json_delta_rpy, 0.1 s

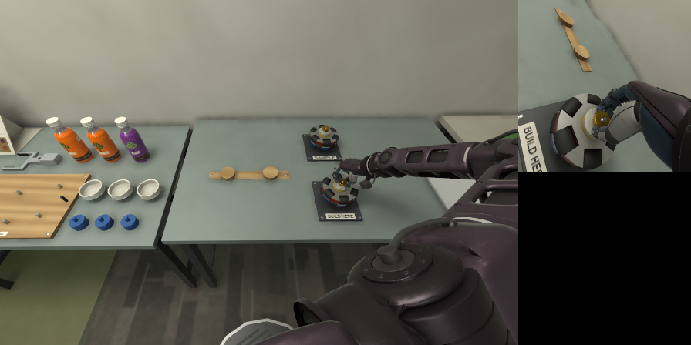R 360 -510 103, 0 0 -100, 100 4 0, 22, tips 12 22 104, 21 55 106, 5 58 105, -9 34 54, -18 33 49. Base. Head -31 50. Camera 116 -42 689, 55 -33 -77, -51 -86 0

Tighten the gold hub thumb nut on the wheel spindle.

{"arm": {"position": {"x": -0.4, "y": 0.4, "z": -0.1}, "rotation": {"roll": 0.1, "pitch": -0.1, "yaw": -2.3}, "grip": 0.07, "thumb": {"thumb_x": -0.2, "thumb_y": 1.8, "thumb_z": -2.3}, "index": {"index_x": -0.9, "index_y": -1.6, "index_z": -1.2}, "middle": {"middle_x": -0.1, "middle_y": -2.1, "middle_z": -1.5}}}
